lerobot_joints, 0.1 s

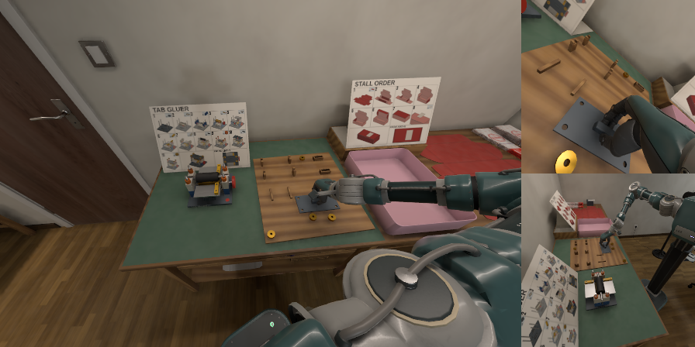R joints 62 103 -102 123 24 -37 83, 350 -444 32, 0 0 -100, 92 -39 1, 11, tips 15 34 124, 23 59 125, 6 59 125, -10 40 61, -21 40 55. Torso joints 697. Base. Head -30 47. Camera 120 -46 618, 59 -34 -73, -50 -86 0
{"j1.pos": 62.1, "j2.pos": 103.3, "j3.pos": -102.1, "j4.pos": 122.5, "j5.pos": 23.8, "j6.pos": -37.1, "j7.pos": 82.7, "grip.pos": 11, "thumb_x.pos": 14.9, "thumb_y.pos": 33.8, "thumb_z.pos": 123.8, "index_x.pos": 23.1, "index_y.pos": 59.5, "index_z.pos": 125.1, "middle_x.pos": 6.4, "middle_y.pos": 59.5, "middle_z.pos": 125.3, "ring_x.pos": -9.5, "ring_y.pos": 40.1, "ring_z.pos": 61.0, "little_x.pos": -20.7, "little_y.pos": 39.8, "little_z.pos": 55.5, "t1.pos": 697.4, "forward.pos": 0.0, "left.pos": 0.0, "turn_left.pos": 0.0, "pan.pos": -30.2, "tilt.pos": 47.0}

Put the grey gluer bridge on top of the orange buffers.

{"j1.pos": 63.3, "j2.pos": 105.0, "j3.pos": -100.2, "j4.pos": 124.3, "j5.pos": 28.1, "j6.pos": -38.5, "j7.pos": 78.7, "grip.pos": 0, "thumb_x.pos": 17.4, "thumb_y.pos": 52.8, "thumb_z.pos": 116.7, "index_x.pos": 21.6, "index_y.pos": 49.0, "index_z.pos": 121.3, "middle_x.pos": 5.6, "middle_y.pos": 49.3, "middle_z.pos": 120.9, "ring_x.pos": -9.6, "ring_y.pos": 40.1, "ring_z.pos": 58.9, "little_x.pos": -20.7, "little_y.pos": 39.6, "little_z.pos": 53.5, "t1.pos": 698.8, "forward.pos": 0.0, "left.pos": 0.0, "turn_left.pos": 0.0, "pan.pos": -30.2, "tilt.pos": 47.0}
